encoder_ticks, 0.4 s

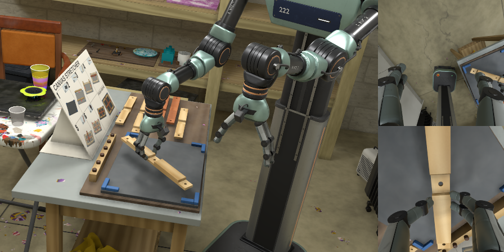R joints 13 8 68 8 -81 11, 482 -307 87, 0 0 -100, 97 -24 0, 27, tips 0 -21 144, 12 23 146, -12 23 146. L joints 51 -16 52 -10 -104 100, 639 93 339, 0 0 -100, 0 -100 0, 126, tips 0 75 145, 12 -74 147, -12 -74 147. Torso joints 932. Base. Camera 1587 484 891, -77 -45 -45, -56 82 13
2197,2144,2824,2142,1123,2171,27,0,-21,144,12,23,146,-12,23,146,2624,1871,2644,1932,867,3183,126,0,75,145,12,-74,147,-12,-74,147,932,0,0,2048

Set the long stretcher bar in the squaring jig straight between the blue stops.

2055,2074,3006,2071,1097,2458,12,0,8,129,12,-1,137,-12,-2,136,2623,1871,2645,1932,867,3183,126,0,75,145,12,-74,147,-12,-74,147,932,0,0,2048
